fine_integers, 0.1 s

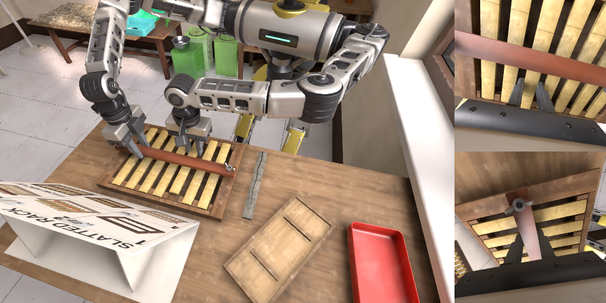R 516 -228 54, -3 16 -99, -97 -23 0, 29. L 434 -102 41, -1 0 -100, 23 -97 0, 25. Base. Camera 754 202 553, -54 -32 -77, -49 87 -2
51568,-22829,5440,-23720,18834,1950,2909,43383,-10207,4059,-31197,-3653,202,2504,0,0,0

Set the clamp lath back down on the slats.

51557,-22821,5487,-23699,18816,1994,0,44010,-10082,4059,-31198,-3654,183,1901,-2,-1,0
